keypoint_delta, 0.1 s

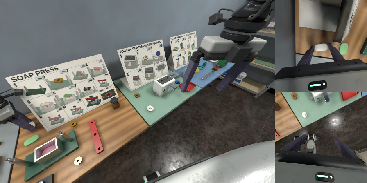R 239 232 257, 0 100 0, 100 0 2, 128. L -587 485 237, 0 100 0, 80 0 -59, 66. Base. Camera 1278, 0 70 72, 100 0 0

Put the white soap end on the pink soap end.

R500500500 L500499500497501503504501498 B500500500
